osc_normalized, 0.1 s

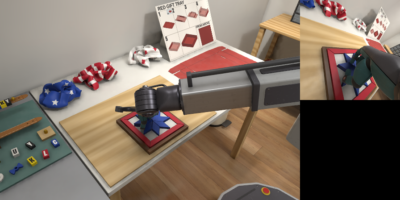R 476 478 842, 1 -2 -100, 83 -55 2, 5, tips 18 29 105, 19 65 105, 7 33 76, -8 29 69, -17 31 61. Base. Camera -87 800 1492, 66 -40 -64, -49 -87 4

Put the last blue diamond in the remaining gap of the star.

[0.000, 0.000, 0.000, 0.000, 0.000, 0.000, 0.98, 0.000, 0.000, 0.000, 0.000, 0.000, 0.000, 0.000, 0.000, 0.000, 0.000, 0.000, 0.000, 0.000, 0.000, 0.000, 0.000, 0.000, 0.000]
